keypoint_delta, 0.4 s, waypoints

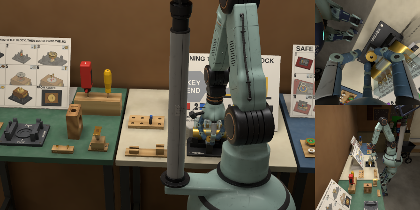R 208 1085 1524, -1 100 -9, 5 10 99, 36, tips 0 -25 147, 26 12 148, -21 12 146. Base. Camera 1163, 0 53 85, 100 -1 0

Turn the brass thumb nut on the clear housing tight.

R490501502500500504500499495t500500500i494501498m500500500
